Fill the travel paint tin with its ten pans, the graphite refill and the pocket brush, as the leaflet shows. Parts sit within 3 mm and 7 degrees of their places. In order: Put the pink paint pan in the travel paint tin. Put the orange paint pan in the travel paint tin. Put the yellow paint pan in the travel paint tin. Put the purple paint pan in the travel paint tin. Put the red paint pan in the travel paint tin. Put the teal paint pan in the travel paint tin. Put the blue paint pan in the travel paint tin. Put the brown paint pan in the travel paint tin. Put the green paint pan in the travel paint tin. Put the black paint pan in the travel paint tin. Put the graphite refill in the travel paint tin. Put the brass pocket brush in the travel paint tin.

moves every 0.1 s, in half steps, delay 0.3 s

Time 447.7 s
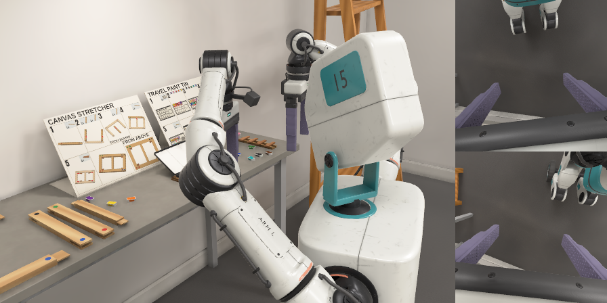C520 R543610565499600500461500408128e609578570 L491611507500600500462500407128e488579440

hold
R500496500 L500496500
R500488500e500488500 L500488500e500488500
R500478500e500476500 L500478500e498476500
R500468500e502466500 L500468500e498466500
R500458500e500460500 L500460500e500460500
R500450500e498454498 L500450500e505454503
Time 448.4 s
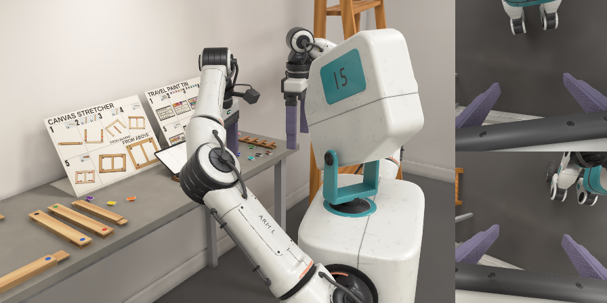C520 R543608565499600500461500408128e609577570 L491609507500600500462500407128e489578440

R500448500e497454497 L500448500e507454504
R500454500e498458498 L500454500e503458503
R500462500e500462500 L500462500e498462500
R500462500e502462500 L500462500e498462500
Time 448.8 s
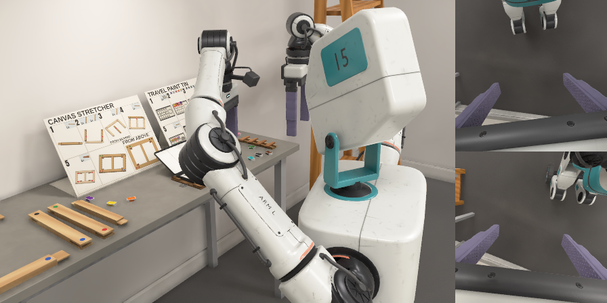C520 R543598565499600500461500408128e609569570 L491600507500600500462500407128e489569440

R500460500e500460500 L500458500e500460500
R500460500e500460500 L500460500e500460500
R500460500e500460500 L500460500e500460500
R500462500e500460500 L500462500e498460500
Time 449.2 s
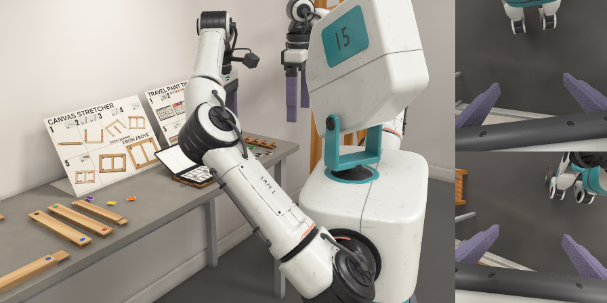C520 R543589565499600500461499408128e609560569 L491590507500600500462500407128e489560441

R500462500e500460500 L500462500e498460500
R500460500e500460500 L500460500e500460500
R500460500e500460500 L500460500e500460500
R500462500e500460500 L500462500e500460500
